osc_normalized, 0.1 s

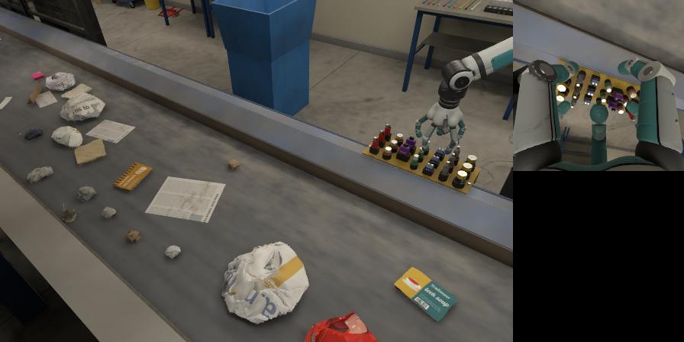R 337 -368 366, -6 -2 -100, -54 -84 5, 77, tips 0 -59 147, 56 -18 147, 35 48 147, 13 -17 93, -57 -18 147. Base. Camera 1475 -98 1189, -52 -54 -66, -66 74 -8

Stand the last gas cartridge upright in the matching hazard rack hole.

done
